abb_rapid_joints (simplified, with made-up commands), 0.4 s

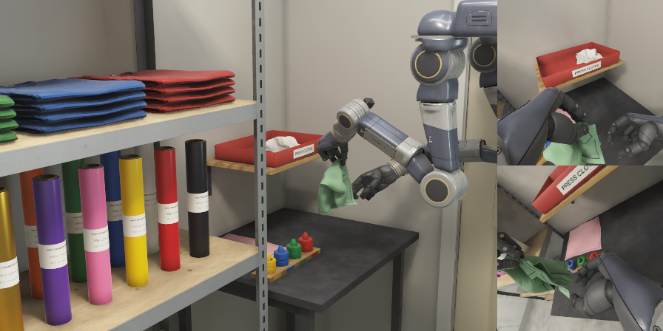R joints 5 -15 -8 95 59 -52 15, 380 2 981, -7 94 -34, 94 -5 -35, 19, tips 15 30 124, 23 64 125, 6 65 124, -10 40 65, -21 39 59. L joints -3 -2 1 120 28 -75 7, 417 69 1089, 1 -50 -86, -99 14 -9, 0, tips 15 -38 125, 25 -49 125, 8 -52 126, -10 -43 56, -22 -42 51. Torso joints 773. Base. Camera -461 1659 1490, 59 -77 -22, -80 -61 -2
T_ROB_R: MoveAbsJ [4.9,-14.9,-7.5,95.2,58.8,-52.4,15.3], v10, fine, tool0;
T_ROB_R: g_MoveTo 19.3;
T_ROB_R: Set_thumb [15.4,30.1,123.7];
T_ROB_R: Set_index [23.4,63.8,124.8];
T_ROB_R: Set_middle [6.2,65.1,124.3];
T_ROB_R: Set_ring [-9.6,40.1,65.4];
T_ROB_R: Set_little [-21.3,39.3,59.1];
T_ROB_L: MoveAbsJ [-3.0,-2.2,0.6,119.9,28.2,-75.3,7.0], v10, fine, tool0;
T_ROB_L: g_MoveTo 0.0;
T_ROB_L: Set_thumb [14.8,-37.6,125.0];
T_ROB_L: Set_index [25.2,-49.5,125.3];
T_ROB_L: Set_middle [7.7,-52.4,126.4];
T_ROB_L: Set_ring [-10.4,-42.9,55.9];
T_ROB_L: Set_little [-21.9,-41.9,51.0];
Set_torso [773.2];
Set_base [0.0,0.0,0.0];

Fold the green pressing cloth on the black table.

T_ROB_R: MoveAbsJ [4.8,-16.6,-9.2,96.4,58.0,-49.8,18.9], v30, fine, tool0;
T_ROB_R: g_MoveTo 23.8;
T_ROB_R: Set_thumb [15.3,27.6,123.9];
T_ROB_R: Set_index [23.4,66.7,125.1];
T_ROB_R: Set_middle [6.1,66.4,124.8];
T_ROB_R: Set_ring [-9.6,40.1,66.5];
T_ROB_R: Set_little [-21.3,39.3,59.9];
T_ROB_L: Set_thumb [17.1,-63.1,114.6];
T_ROB_L: Set_index [20.8,-38.9,120.6];
T_ROB_L: Set_middle [4.7,-40.1,119.7];
T_ROB_L: Set_ring [-10.1,-42.5,55.9];
T_ROB_L: Set_little [-21.3,-41.0,51.7];
Set_base [0.1,0.0,0.0];
